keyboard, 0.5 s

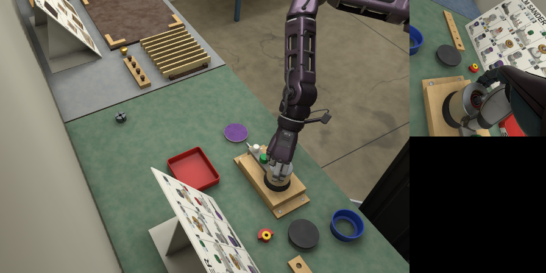R 203 762 510, 1 100 2, -38 2 -92, 57, tips 13 6 104, 20 75 105, 5 75 105, -8 35 50, -18 33 46. Base. Camera 861, 0 78 63, 100 0 0

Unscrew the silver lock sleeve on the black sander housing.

> a1 q16 x15 thumb 0 -1 0 little 0 0 -1
